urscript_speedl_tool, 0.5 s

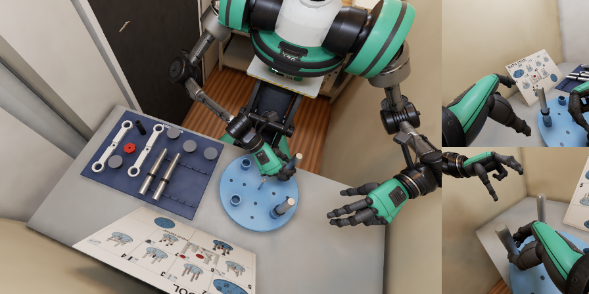R 239 666 272, 76 64 12, 16 0 -99, 18, tips 15 30 124, 23 64 125, 6 63 124, -10 43 56, -22 42 51. L 314 558 122, -58 81 -1, 62 45 64, 96, tips 15 12 123, 24 -105 124, 6 -106 125, -10 -40 66, -22 -39 60. Base. Camera 804, 2 89 45, 100 -2 0

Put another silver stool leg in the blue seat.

speedl(in_tool([-0.002, -0.001, -0.030, 0.00, 0.00, 0.00]), a=5) # right
rq_move(195) # right
set_thumb([-0.004, -0.042, 0.012]) # right
set_index([0.002, 0.025, 0.006]) # right
set_middle([0.001, 0.018, 0.004]) # right
set_ring([0.000, 0.000, 0.000]) # right
set_little([0.000, 0.000, 0.000]) # right
speedl(in_tool([0.000, 0.000, 0.000, 0.00, 0.00, 0.00]), a=5) # left
rq_move(0) # left
set_thumb([0.000, 0.000, 0.000]) # left
set_index([0.000, 0.000, 0.000]) # left
set_middle([0.000, 0.000, 0.000]) # left
set_ring([0.000, 0.000, 0.000]) # left
set_little([0.000, 0.000, 0.000]) # left
set_base([0.000, 0.000, 0.000])
